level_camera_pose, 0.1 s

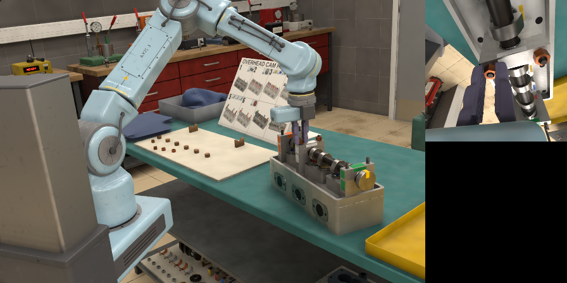R 197 369 1072, 0 100 0, 97 0 24, 12. Base. Camera 535, -3 32 95, 100 9 0
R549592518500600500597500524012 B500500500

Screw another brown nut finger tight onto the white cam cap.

R550592518500600500600500500000
